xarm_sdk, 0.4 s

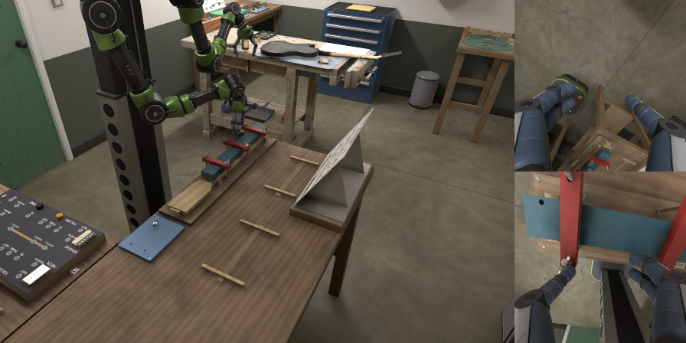R 335 211 983, 0 -1 -100, 26 -97 1, 76, tips 0 -44 146, 12 49 147, -12 48 147. L 79 700 1148, 0 0 -100, 87 50 0, 71, tips 0 45 145, 12 -43 146, -12 -44 146. Base. Camera 1129 -1088 1787, -39 72 -57, 88 48 2
right.set_servo_cartesian([334.8, 211.2, 983.0, 179.6, 0.0, 15.1])
right.set_gripper_position(510)
right.move_thumb(0.0, -44.4, 145.9)
right.move_index(11.5, 48.5, 146.9)
right.move_middle(-11.5, 48.2, 146.6)
left.set_servo_cartesian([79.0, 699.6, 1147.8, -179.9, -0.3, 119.9])
left.set_gripper_position(482)
left.move_thumb(0.0, 45.1, 145.4)
left.move_index(11.5, -43.1, 146.2)
left.move_middle(-11.5, -43.8, 146.3)
base.move(0.0, 0.0, 0.0)

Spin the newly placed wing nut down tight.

right.set_servo_cartesian([340.5, 224.9, 982.6, 179.5, 0.0, 15.3])
right.set_gripper_position(586)
right.move_thumb(0.0, -56.0, 145.0)
right.move_index(11.5, 48.4, 147.0)
right.move_middle(-11.5, 48.3, 146.6)
left.set_servo_cartesian([78.3, 701.0, 1147.0, -179.9, -0.2, 119.9])
left.move_thumb(0.0, 45.6, 144.9)
left.move_index(11.5, -43.5, 146.2)
left.move_middle(-11.5, -43.4, 146.2)
